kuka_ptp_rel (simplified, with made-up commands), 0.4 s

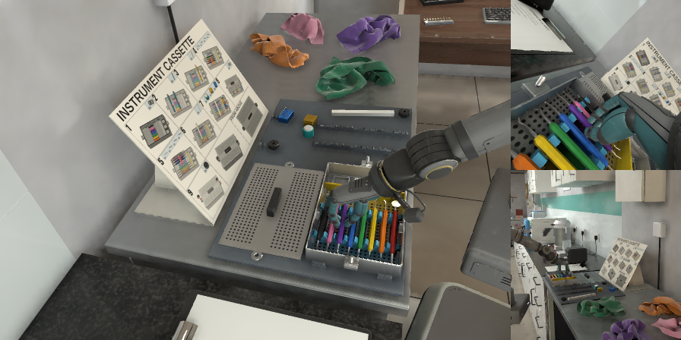R joints 56 -22 98 122 3 16 29, 388 303 37, 12 4 -99, 94 32 12, 5, tips 12 31 104, 17 48 105, 3 48 105. Torso joints 479. Base. Camera 189 779 642, 48 -57 -67, -82 -56 -11

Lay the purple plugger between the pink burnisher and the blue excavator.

PTP_REL {A1 0.24, A2 -0.18, A3 0.37, A4 0.22, A5 0.14, A6 -0.33, A7 0.08}
GRIP(0.0)
